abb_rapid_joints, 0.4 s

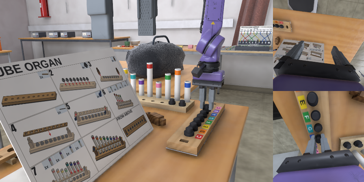R joints 114 19 23 125 66 36 -2, 330 -167 60, 0 -1 -100, 100 7 0, 19. L joints 153 105 45 144 -27 -145 103, 300 329 327, 0 0 -100, 0 100 0, 94. Torso joints 816. Base. Camera 101 604 330, 54 -80 -27, -83 -56 -2
T_ROB_R: MoveAbsJ [114.3,18.6,23.4,125.4,65.5,35.6,-2.2], vmax, fine, tool0;
T_ROB_R: g_MoveTo 19.0;
T_ROB_L: MoveAbsJ [153.3,105.5,44.8,143.7,-26.5,-144.9,103.3], vmax, fine, tool0;
T_ROB_L: g_MoveTo 94.0;
Set_torso [816.5];
Set_base [0.0,0.0,0.0];

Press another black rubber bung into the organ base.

T_ROB_R: MoveAbsJ [114.1,19.0,23.2,124.2,66.8,34.7,-3.9], vmax, fine, tool0;
T_ROB_R: g_MoveTo 0.0;
T_ROB_L: MoveAbsJ [153.6,105.1,44.4,143.5,-26.8,-144.5,103.0], vmax, fine, tool0;
